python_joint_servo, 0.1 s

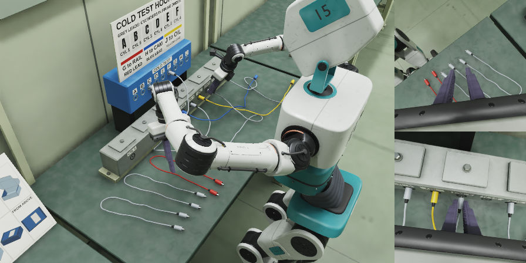R joints 86 44 -91 97 67 -73 56, 586 -216 78, 41 0 -91, 0 -100 0, 13. L joints 129 53 -125 101 -64 105 11, 370 347 201, -32 19 -93, 50 87 0, 27. Torso joints 303. Base. Camera -123 986 1103, 40 -61 -68, -83 -56 1
right.servo_j([1.503, 0.770, -1.583, 1.693, 1.169, -1.278, 0.982])
right.gripper.move(0.013)
left.servo_j([2.257, 0.918, -2.187, 1.766, -1.121, 1.837, 0.186])
left.gripper.move(0.027)
torso.move(0.303)
base.move(0.000, 0.000, 0.000)

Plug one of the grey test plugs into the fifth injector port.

right.servo_j([1.502, 0.762, -1.582, 1.678, 1.165, -1.272, 0.976])
right.gripper.move(0.000)
left.servo_j([2.255, 0.916, -2.187, 1.764, -1.121, 1.836, 0.185])
